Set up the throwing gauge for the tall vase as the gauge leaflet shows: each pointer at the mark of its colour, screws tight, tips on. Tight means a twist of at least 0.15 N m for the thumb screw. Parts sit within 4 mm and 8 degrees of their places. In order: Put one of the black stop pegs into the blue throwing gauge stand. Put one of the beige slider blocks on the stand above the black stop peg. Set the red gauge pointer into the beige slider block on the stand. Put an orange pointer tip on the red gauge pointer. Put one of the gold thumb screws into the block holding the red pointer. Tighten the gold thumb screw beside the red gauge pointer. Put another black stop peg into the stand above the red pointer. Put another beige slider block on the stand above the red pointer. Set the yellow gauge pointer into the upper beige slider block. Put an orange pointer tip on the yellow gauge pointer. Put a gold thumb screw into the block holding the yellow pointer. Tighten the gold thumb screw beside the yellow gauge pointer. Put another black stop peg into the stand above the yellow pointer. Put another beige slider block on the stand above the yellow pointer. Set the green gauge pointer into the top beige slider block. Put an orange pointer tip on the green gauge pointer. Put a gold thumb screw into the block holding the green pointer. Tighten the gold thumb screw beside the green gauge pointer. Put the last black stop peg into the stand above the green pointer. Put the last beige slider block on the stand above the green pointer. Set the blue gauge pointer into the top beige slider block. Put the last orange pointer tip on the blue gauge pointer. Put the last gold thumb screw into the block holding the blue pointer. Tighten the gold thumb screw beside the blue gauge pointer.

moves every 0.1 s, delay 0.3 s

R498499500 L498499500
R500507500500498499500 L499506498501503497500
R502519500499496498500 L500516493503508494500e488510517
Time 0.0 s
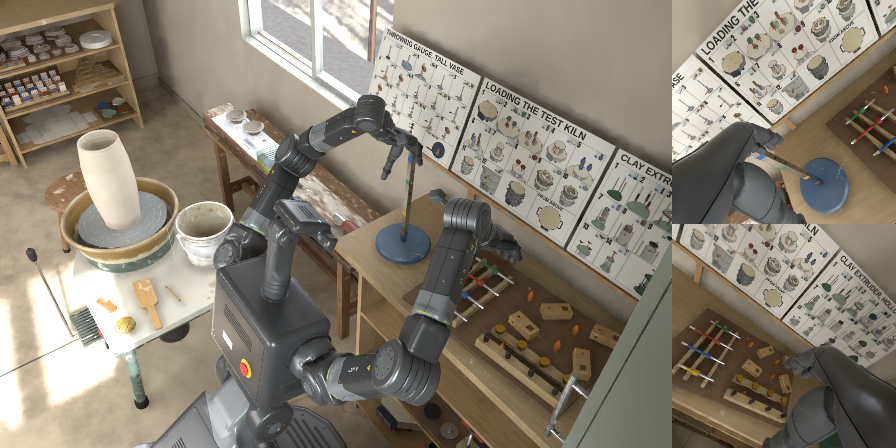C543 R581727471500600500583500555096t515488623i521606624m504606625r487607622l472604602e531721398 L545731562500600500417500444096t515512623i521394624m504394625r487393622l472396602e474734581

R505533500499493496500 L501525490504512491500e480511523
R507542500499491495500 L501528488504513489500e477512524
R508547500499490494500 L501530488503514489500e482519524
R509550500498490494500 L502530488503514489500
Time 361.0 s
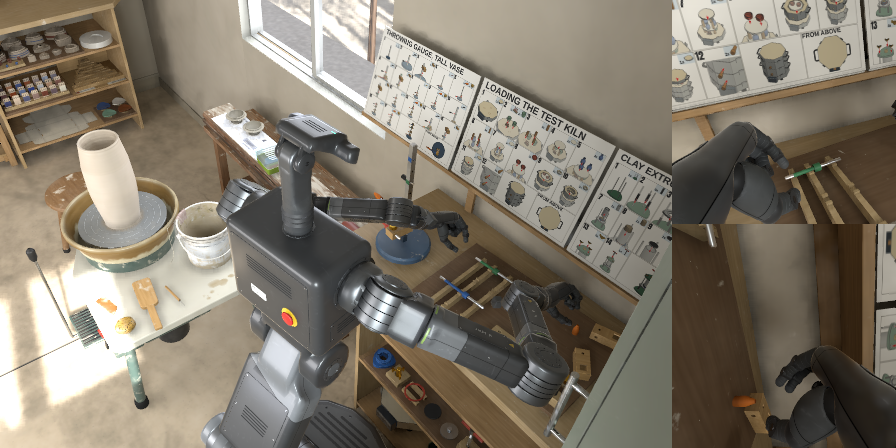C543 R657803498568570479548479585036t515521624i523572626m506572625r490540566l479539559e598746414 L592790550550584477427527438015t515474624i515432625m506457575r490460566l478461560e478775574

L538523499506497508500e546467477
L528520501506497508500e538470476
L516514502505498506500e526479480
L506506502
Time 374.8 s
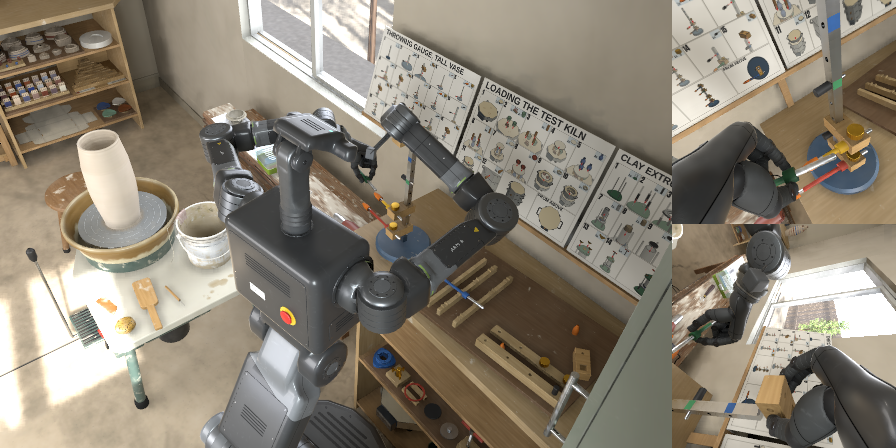C543 R548721584551576541450487586031t515523624i523568625m506570625r490542556l478541551e587715492 L525772605513596474410500456005t515467624i516440625m507455563r490457556l478458550e419734596

hold
R500500498
R501502497 Lt503487496
R501503496500499500500
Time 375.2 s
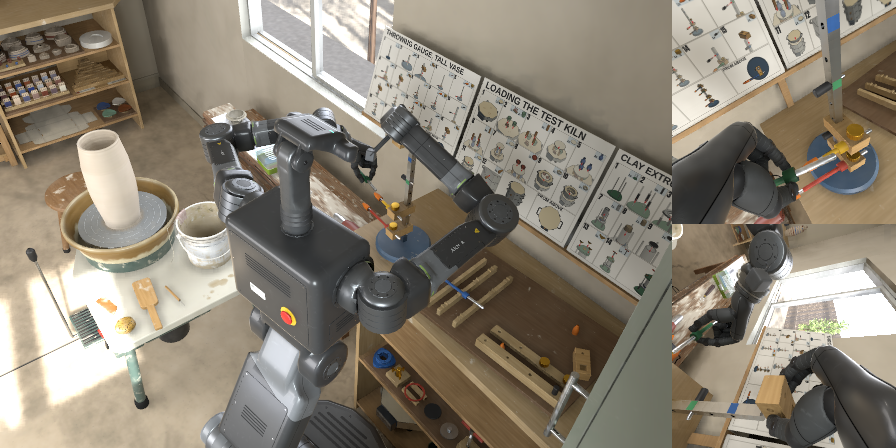C543 R548721584551575541450487586031t515523624i523568625m506570625r490542556l478541551e587716492 L525772605513596474410500456005t515467624i516440625m507455563r490457556l478458550e419734596

R500503496500499499500
R500503496
R500503497
R500502498
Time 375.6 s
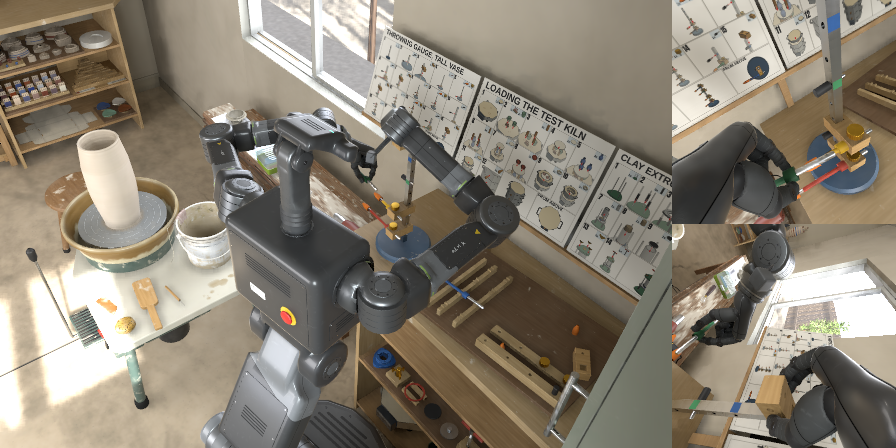C543 R548722583551575542449487585031t515523624i523568625m506570625r490542556l478541551e588716491 L525772605513596474410500456005t517467624i516440625m507455563r490457556l478458550e419734596

R500502499
R500502499
hold
R500502498
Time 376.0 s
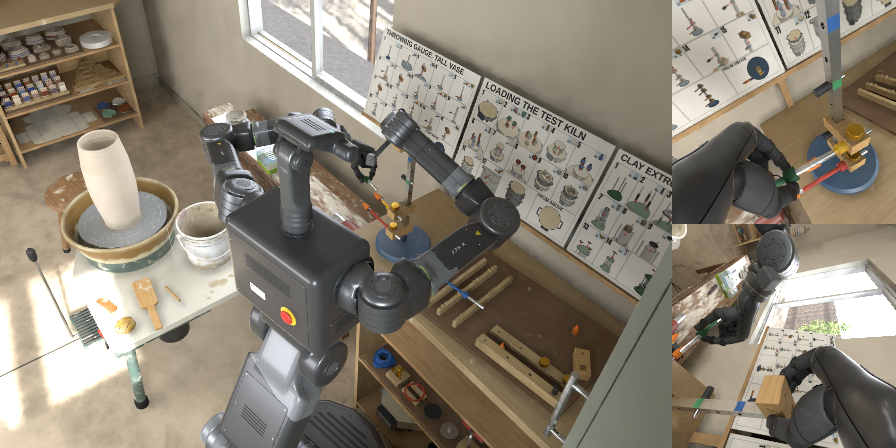C543 R548724583551575542449487585031t515523624i523568625m506570625r490542556l478541551e588717491 L525772605513596474410500456005t517467624i516440625m507455563r490457556l478458550e419734596

R500505498
R500505498e500501500
R500502498e501500499
Re500499500
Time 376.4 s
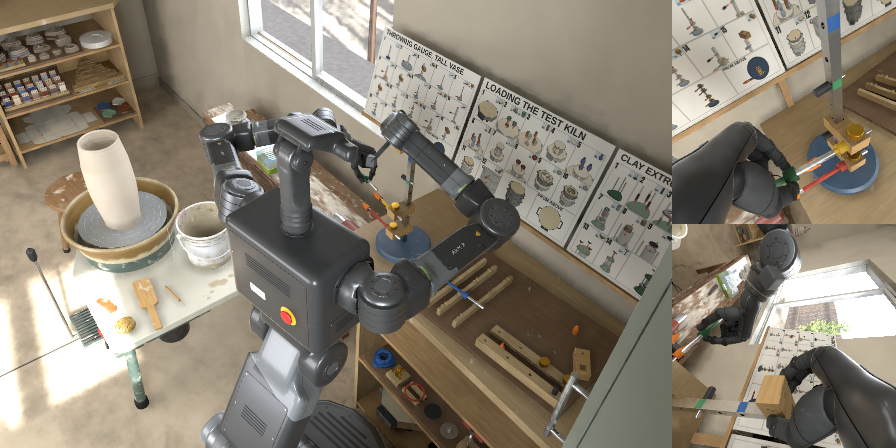C543 R548725583551575542449487585031t515523624i523568625m506570625r490542556l478541551e588718491 L525772605513596474410500456005t517467624i516440625m507455563r490457556l478458550e419734596

Lt500487496
hold
hold
hold
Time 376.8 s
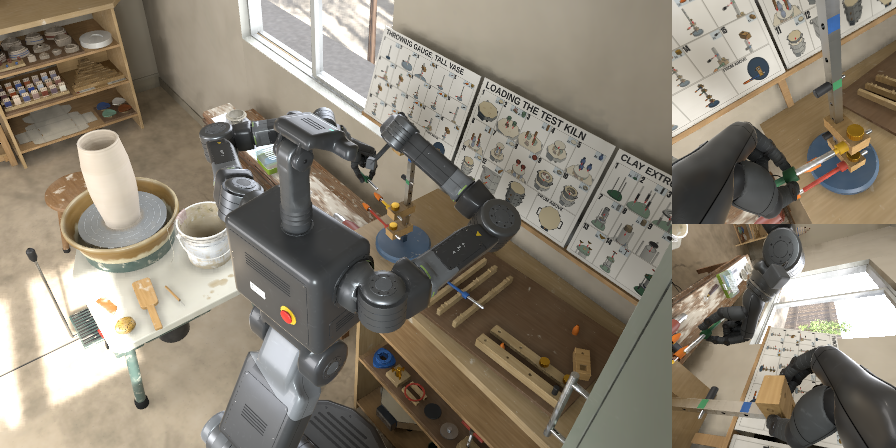C543 R548726583551575542449487585031t515523624i523568625m506570625r490542556l478541551e589718490 L525772605513596474410500456005t517467624i516440625m507455563r490457556l478458550e419734596

hold
R501498497
hold
hold
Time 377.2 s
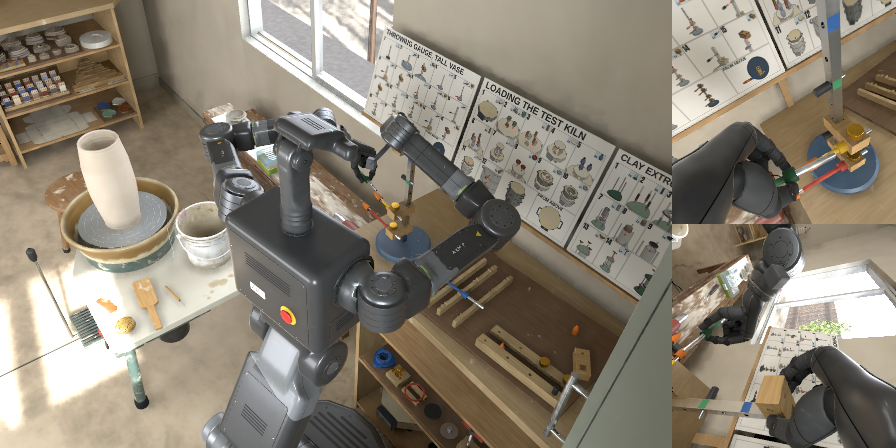C543 R548726583551575542449487585031t515523624i523568625m506570625r490542556l478541551e589718490 L525772605513596474410500456005t516467624i516440625m507455563r490457556l478458550e419734596

R500499497
hold
hold
hold
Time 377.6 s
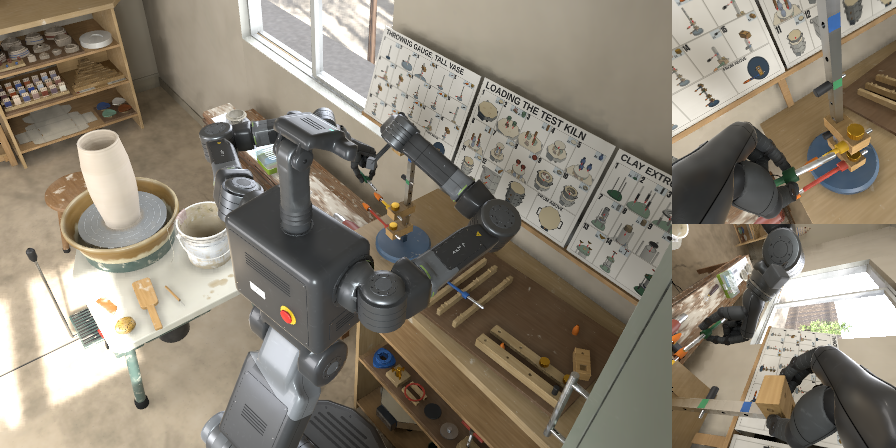C543 R548726583551575542449487585031t515523624i523568625m506570625r490542556l478541551e589718490 L525772605513596474410500456005t516467624i516440625m507455563r490457556l478458550e419734596

hold
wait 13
Rt501521494i500489497r500501499
hold
hold
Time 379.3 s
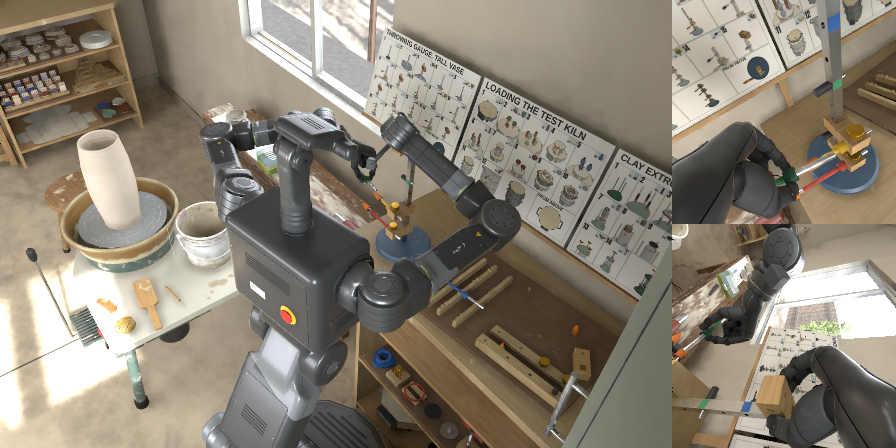C543 R548726583551575542449487585031t515523624i523568625m506570625r490542556l478541551e589719490 L525772605513596474410500456005t516467624i516440625m507455563r490457556l478458550e419734596

hold
hold
hold
R500512497
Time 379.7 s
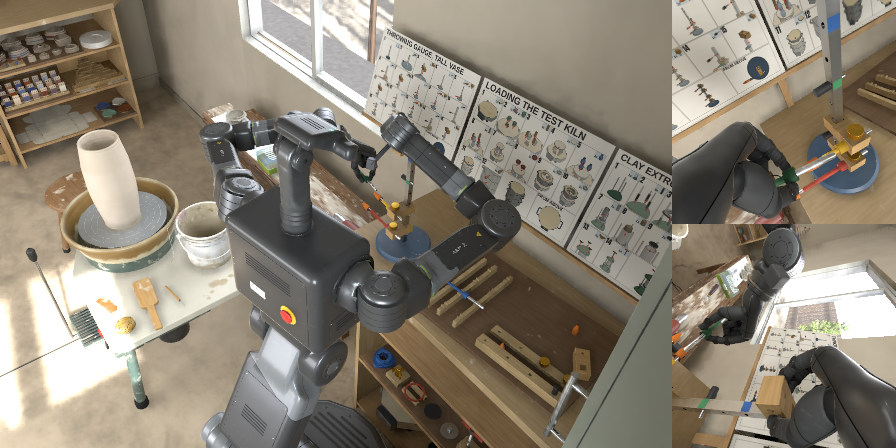C543 R548726583551575542449487585031t514523624i524568625m506570625r490543556l478541551e589718490 L525772605513596474410500456005t516467624i516440625m507455563r490457556l478458550e419734596

R500525497
R501538497
R502546498t507519495i498488497m500488496
R502548498
R502546497t504514496i499492498
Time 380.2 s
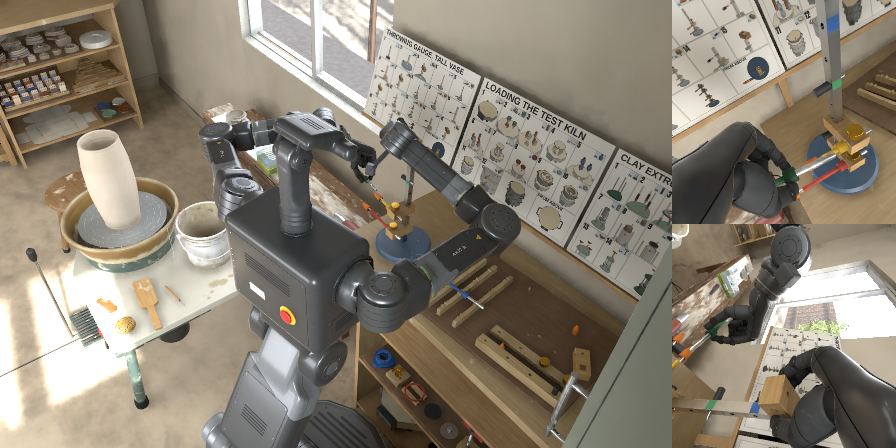C543 R548731582551574543449487585030t510525623i525569625m506571625r490543556l478541551e589721490 L525772605513596474410500456005t516467624i516440625m507455563r490457556l478458550e419734596

R503554498m499493498
R503500503500500500500i499492499m499492498
Rt502512497
Ri499493498m500492497
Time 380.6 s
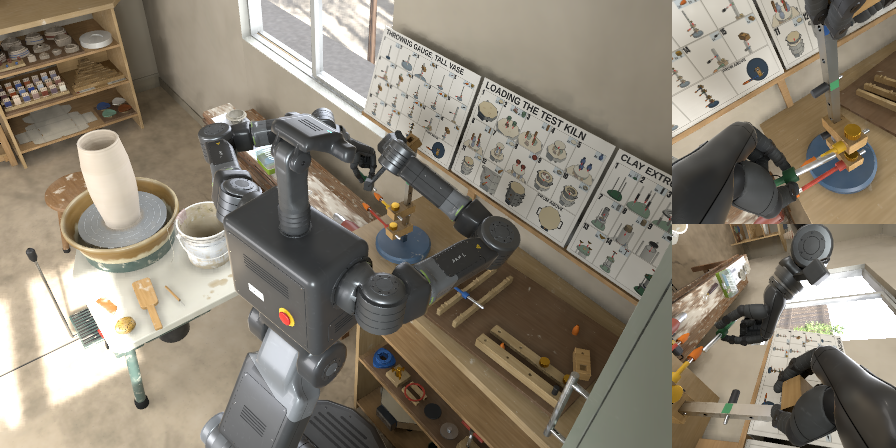C543 R547738582552572547448483584014t515535621i523562624m507565624r491544557l478541551e590729488 L524772604513596474410501456005t516467624i516440625m507455563r490457556l478458550e420734596

Rt500513496
hold
hold
hold
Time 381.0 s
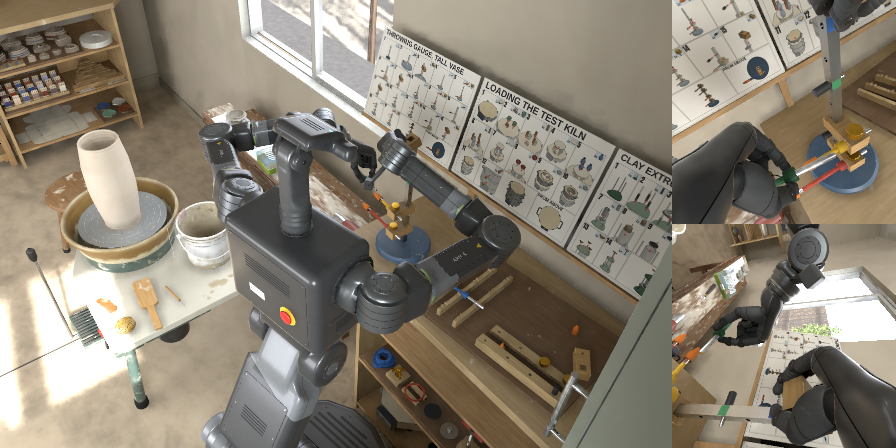C543 R547737582552571548448482583011t516535622i523559624m506563624r490544556l478541551e590728488 L525772605513596474410500456005t516467624i516440625m507455563r490457556l478458550e419734596

hold
hold
hold
hold
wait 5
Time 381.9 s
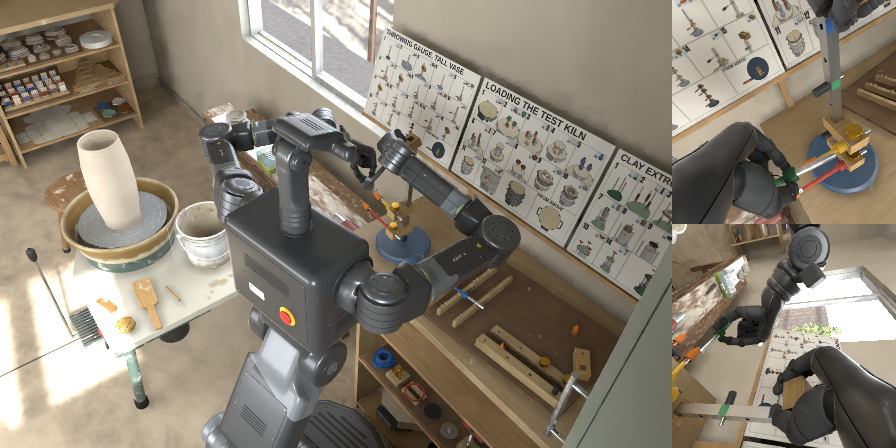C543 R547737582552571548448482583011t516535622i523559624m507563624r490544556l478541551e590728488 L525772605513596474410500456005t516467624i516440625m507455563r490457556l478458550e419734596

hold
hold
hold
Rt499514496i499496499m499495498
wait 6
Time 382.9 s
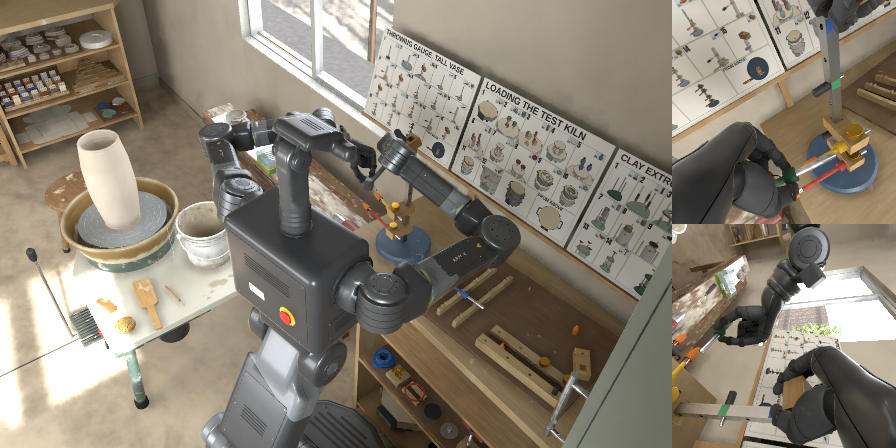C543 R547737582552571548448482583011t516535622i523559624m506563624r490544556l478541551e590728488 L525772605513596474410500456005t516467624i516440625m507455563r490457556l478458550e419734596

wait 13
Rt498514495
hold
hold
Li502513495
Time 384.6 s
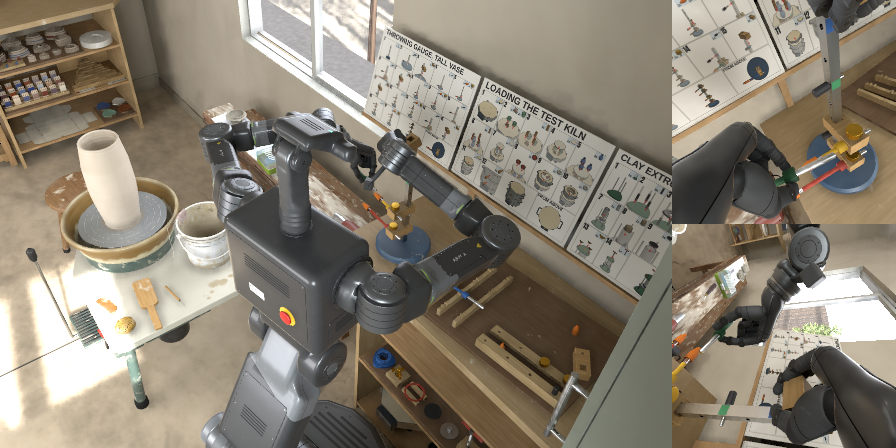C543 R547737582552571548448482583011t516535622i523559624m506563624r490544556l478541551e590728488 L524772605513596474410500456005t516467624i516440625m507455563r490457556l478458550e419734596

hold
hold
R504504501499501502500
R504503501498501504500
R503501501497501507500
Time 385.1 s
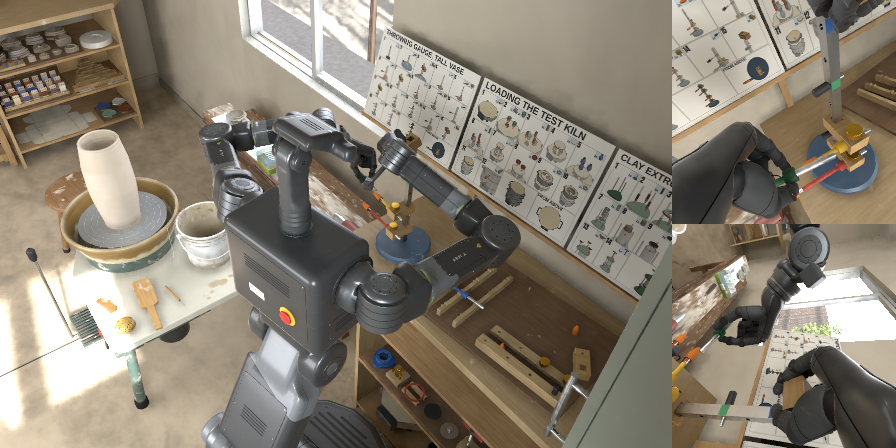C543 R547737582552571548448482583011t515535622i523559624m506563624r490544557l478541551e590728488 L524772605513596474410500456005t516467624i516440625m507455563r490457556l478458550e419734596

R503500501497501510500
R503498501497501513500
R504497501496501514500
R504497501495501515500
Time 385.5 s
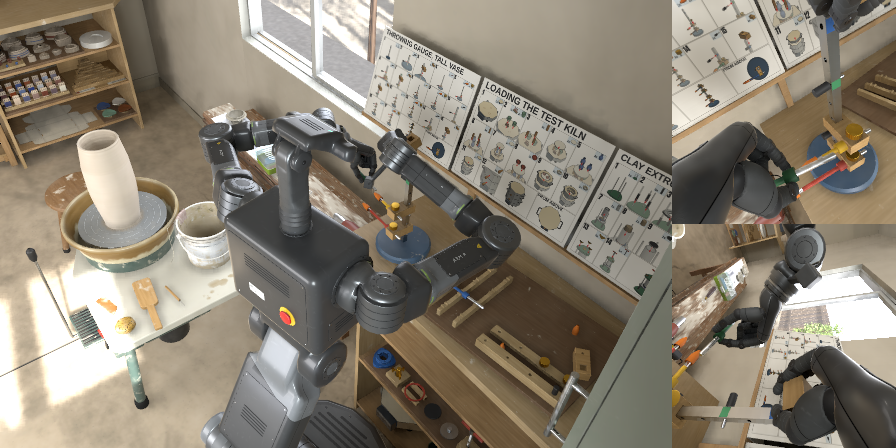C543 R547737582549574547449481584011t515535622i523559624m506563624r490544557l478541551e590729488 L524772605513596474410500456005t516467624i516440625m507455563r490457556l478458550e419734596

R504497501496501515500
R504497501496501514500
R505497501496501513500
R505498501497501509500
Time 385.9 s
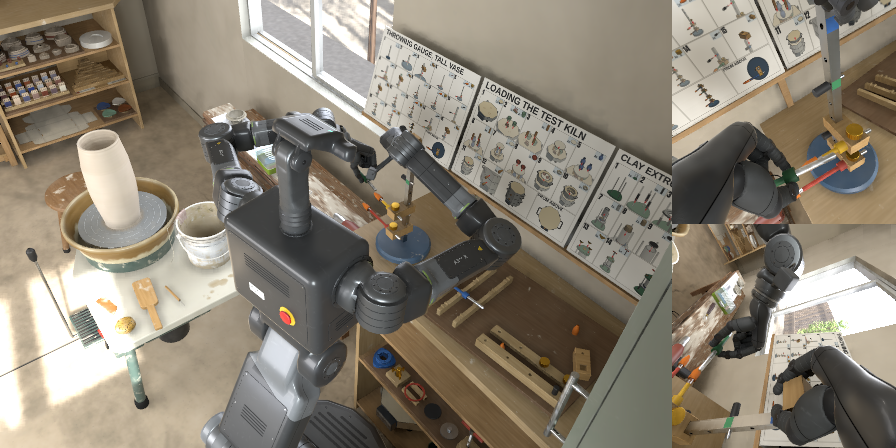C543 R546736582537581544452476584011t515535622i523559624m506563624r490544557l478541551e591730488 L525772605513596474410500456005t516467624i516440625m507455563r490457556l478458550e419734596

hold
R504500501500501502500
hold
hold
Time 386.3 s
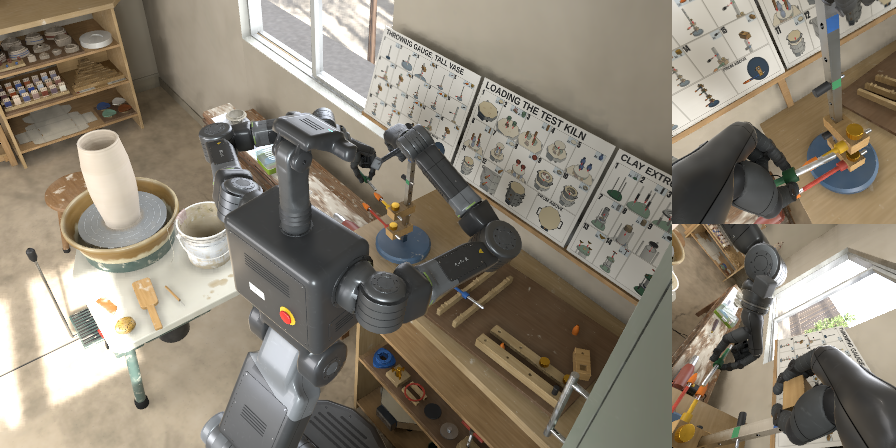C543 R545734582522589540457472586011t515536621i523560624m506563624r490544557l478541551e591731487 L525772605513596474410500456005t516467624i516440625m507455563r490457556l478458550e419734596

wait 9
R505502500
R505504500
R505506501
R504507501
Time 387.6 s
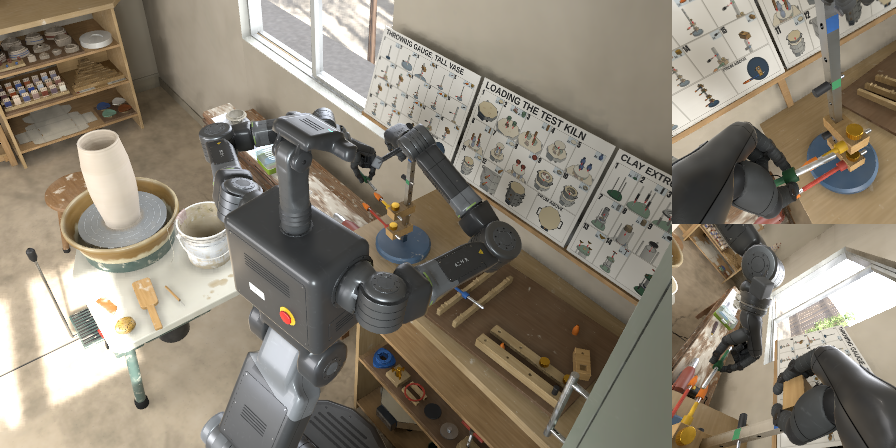C543 R545734582520589540457471586011t515536621i523560624m506563624r490544557l478541551e591731487 L525772605513596474410500456005t516467624i516440625m507455563r490457556l478458550e419734596

R505508500
R505510501
R504509500
R505510500
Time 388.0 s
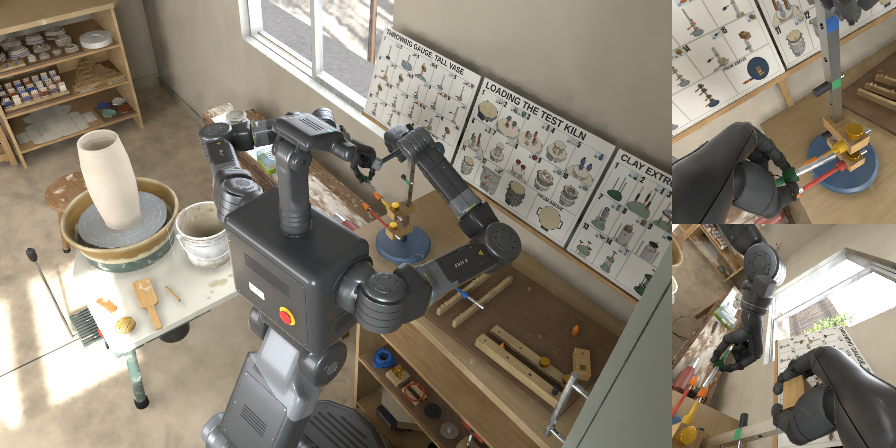C543 R545735582521589541457471585011t515536621i523560624m506563624r490544557l478541551e591732487 L524772605513596474410500456005t516467624i516440625m507455563r490457556l478458550e419734596

hold
hold
hold
R504501501
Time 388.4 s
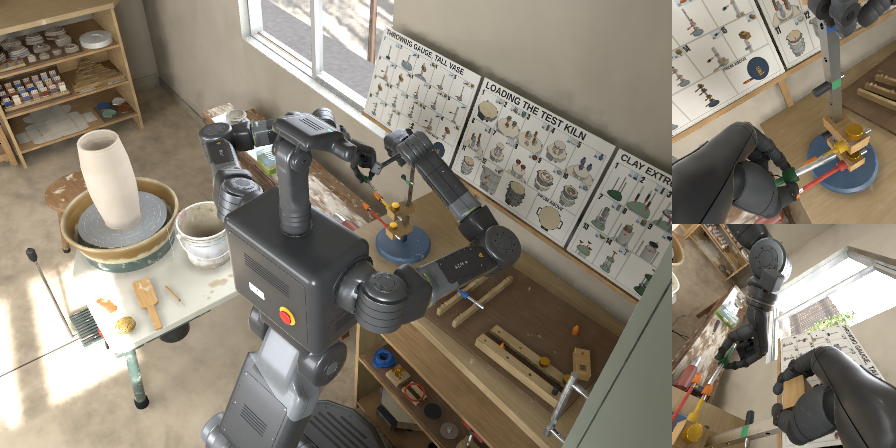C543 R545738582521589540457471586011t515536621i523560624m506563624r490544557l478541551e591735486 L524772605513596474410500456005t516467624i516440625m507455563r490457556l478458550e419734596

hold
hold
hold
hold
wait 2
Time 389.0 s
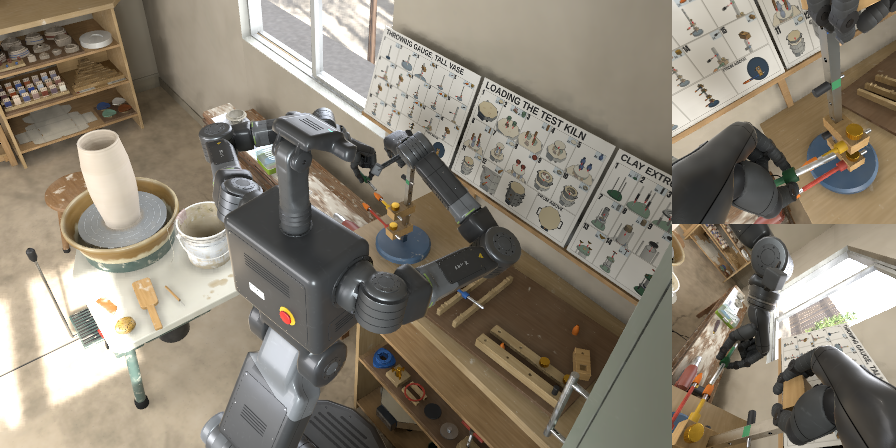C543 R545740582521589541457471586011t515536621i523560624m506563624r490544557l478541551e591735486 L525772605513596474410500456005t516467624i516440625m507455563r490457556l478458550e420734596

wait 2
R505503500
R505506500
R504510501
R504512501
R504514500
R504517501
R504516500
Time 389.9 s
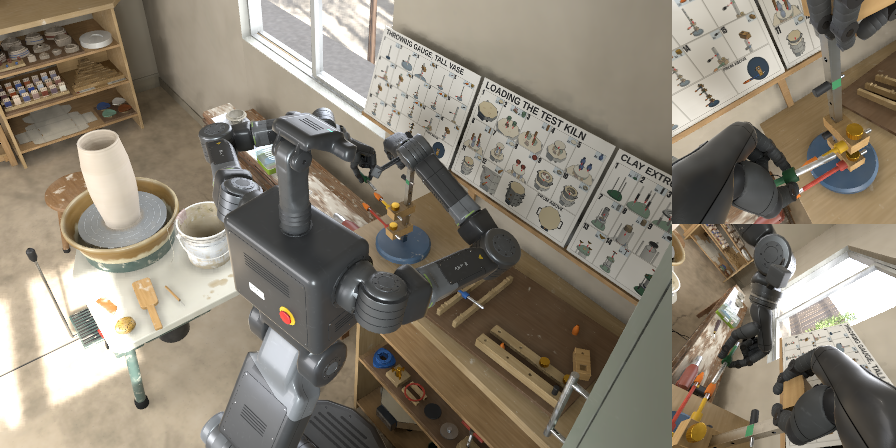C543 R545741582521589541457470585011t515536621i523560624m506563624r490544557l478541551e591736486 L525772605513596474410500456005t516467624i516440625m507455563r490457556l478458550e419734596

R504519500
R504519501
R504521500t500513496i499494498m500495498
R504522500
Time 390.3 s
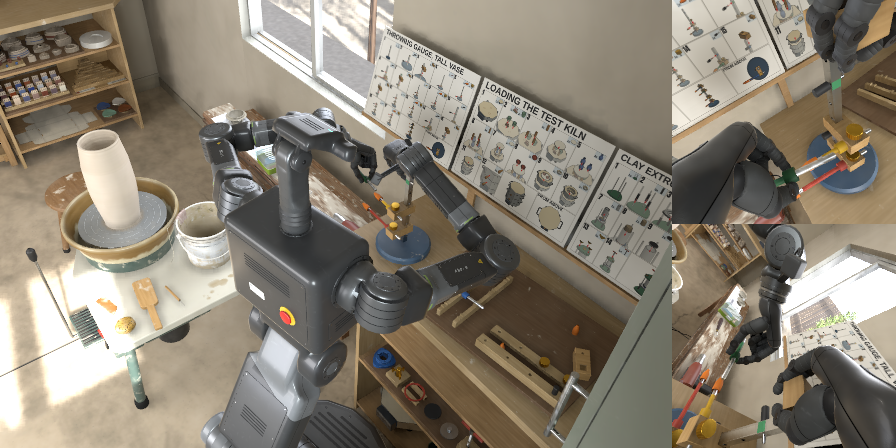C543 R545748582521589541457471586011t515536621i523560624m506563624r490544557l478541551e591740485 L525772605513596474410500456005t516467624i516440625m507455563r490457556l478458550e419734596

R504522500
R504518500
R504518500
R504513500
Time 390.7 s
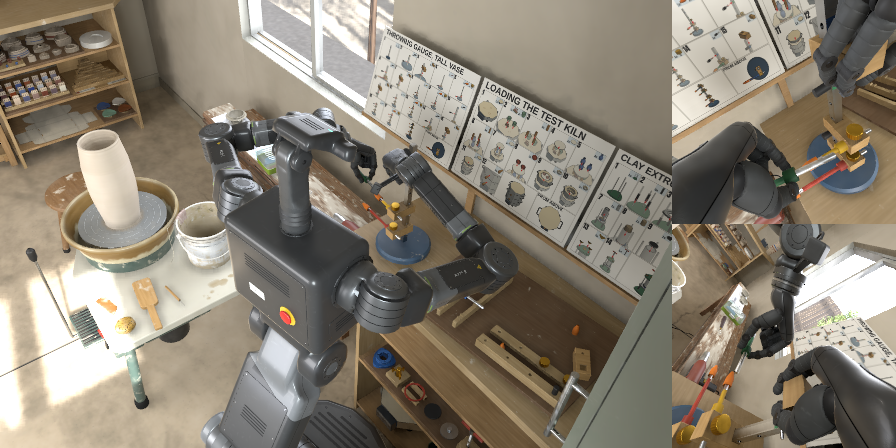C543 R545755582520589541457471586011t515536621i523559624m506563624r490544556l478541551e591744483 L525772605513596474410500456005t516467624i516440625m507455563r490457556l478458550e419734596

R504510500
R504507500
R504507500e501499499
Re501498499
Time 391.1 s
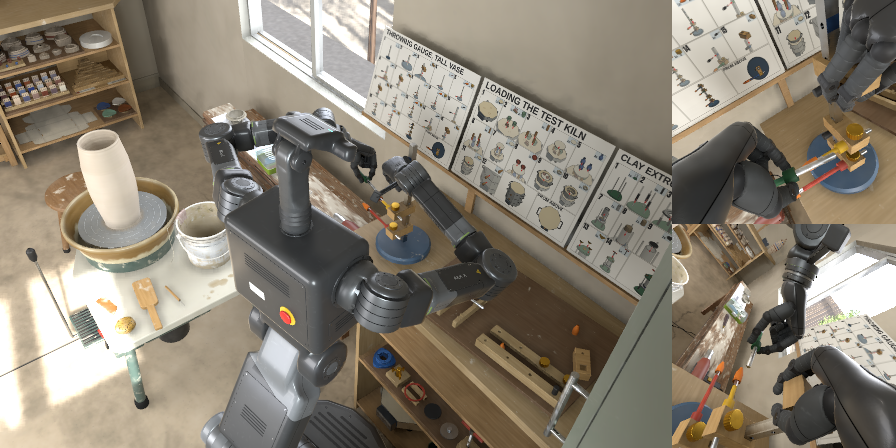C543 R545761582521589541457471586011t515536622i523559624m507563624r490544556l478541551e590748482 L525772605513596474410500456005t516467624i516440625m507455563r490457556l478458550e419734596

hold
hold
hold
hold
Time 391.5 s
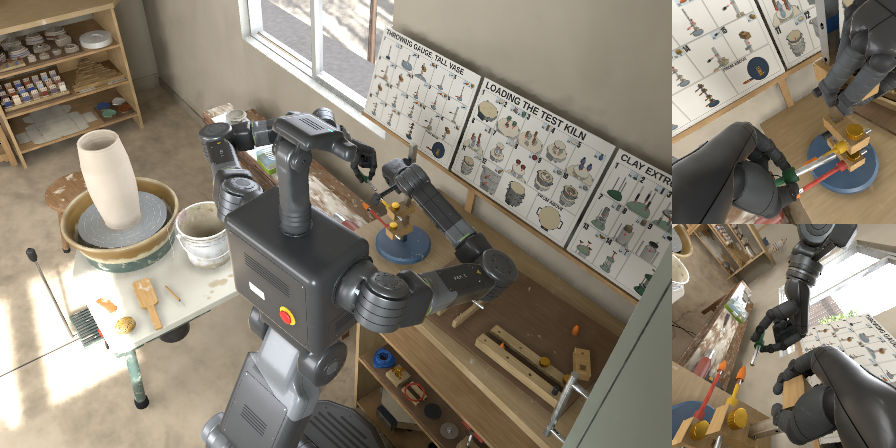C543 R545763582521589541457471586011t515536622i523559624m507563624r490544557l478541551e591748481 L525772605513596474410500456005t516467624i516440625m507455563r490457556l478458550e419734596

R504501500499500501500t500511497i499495499
R504501500498500502500t500505499i500498500m500498500r500500499
Rt500499500i500500499m500501500r500500499
Ri500500499r500500501
Rt499499500i500501500m500502500r500500501
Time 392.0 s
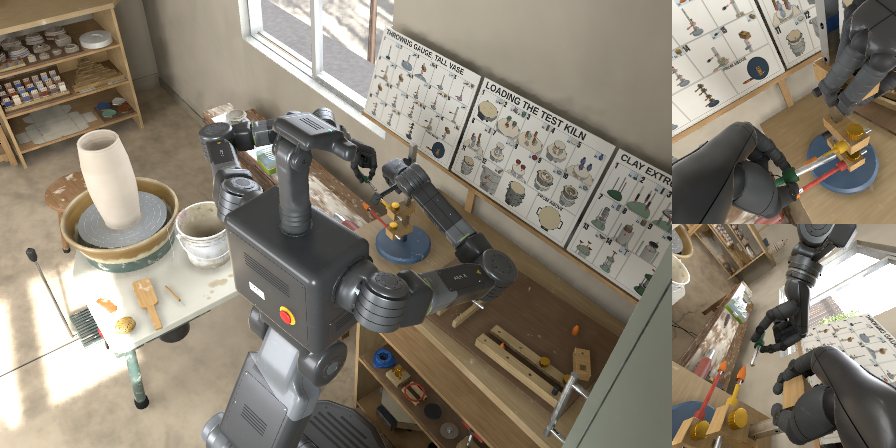C543 R545763582520589540457471585011t515535622i523560624m507563625r490544556l478541551e591748481 L525772605513596474410500456005t516467624i516440625m507455563r490457556l478458550e419734596

R503502500500500500500t500499500i500502501m500502500r500500501
Rt500496500i500505500m500504499
R501501499500501500500t499486502i500513501m500510500r500497503l500499504
R500501499t499479502i500518501m500515501r500499505l500499503
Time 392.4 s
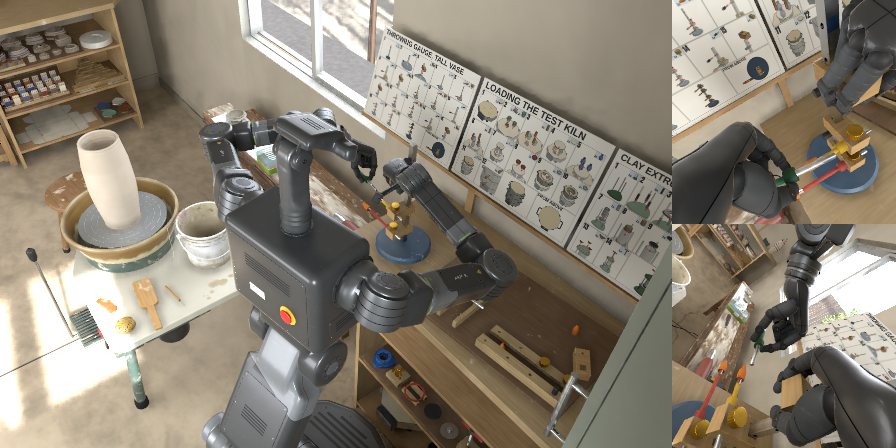C543 R546763582519590540457471586016t515533622i524562624m507566625r490544557l478541551e591748481 L525772605513596474410500457005t516467624i516440625m507455563r490457556l478458550e419734596

Rt500484502r500498508l501498506
R497499497500500499500i500507500r500498508l501499504
R495498495i500503500r500498508l501499504
R492496494r500500507l500500502
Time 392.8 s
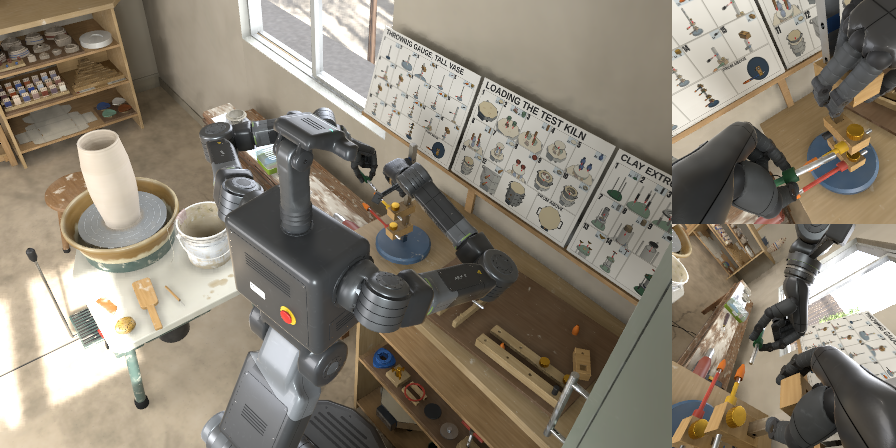C543 R546763582520589540458471586047t515516624i524577626m507579625r490542560l478540554e591748481 L525772605513596474410500456005t516467624i516440625m507455563r490457556l478458550e419734596

R489494492r500500505 L501497499
R486490490 L505488499501498500500
R485486488500500501500 L510477499502495501500
R487482485498500502500r500500498 L511468500502493501500
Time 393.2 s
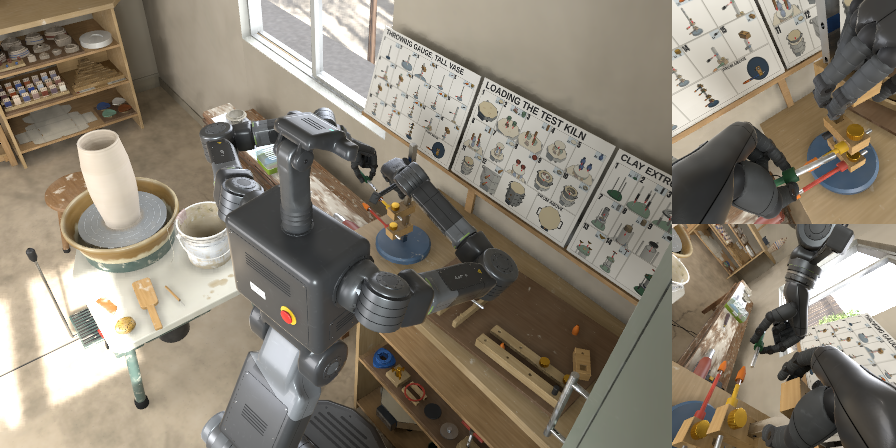C543 R544761581521589540458471586055t515512625i524582626m507582626r490540569l479539559e591748481 L525772605513596474410500456005t516467624i516440625m507455563r490457556l478458550e419734596

R491479482496501502500 L510465501502493501500
R500474476494502503500r500500498 L509470498502494501500
R512471470493503505500r500500498 L509479492502495501500
R528473469492504505500 L509489487
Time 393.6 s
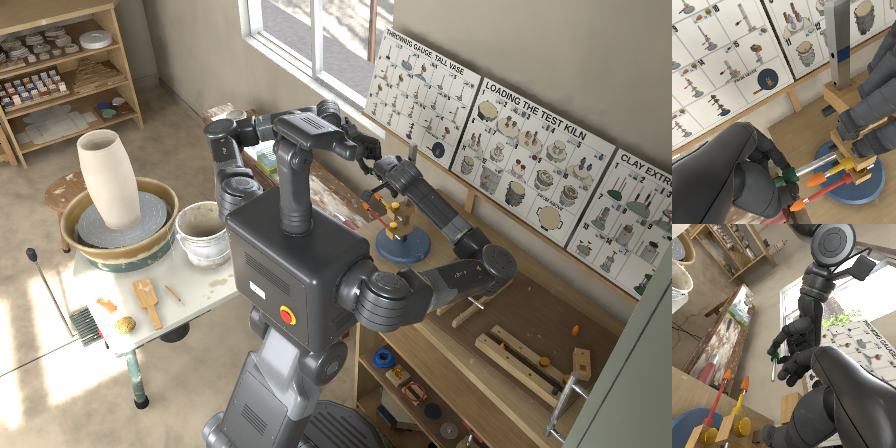C543 R538756576519590538458472587055t515512625i524582626m507582626r490540569l479539559e590746483 L528763606514596477413500450005t516467624i516440625m507455563r490457556l478458550e423732597

R539479472491504505500 L509495486
R548487481489505505500r500501499 L506498490
R553495492488505505500
R553501504487506505500r500500499
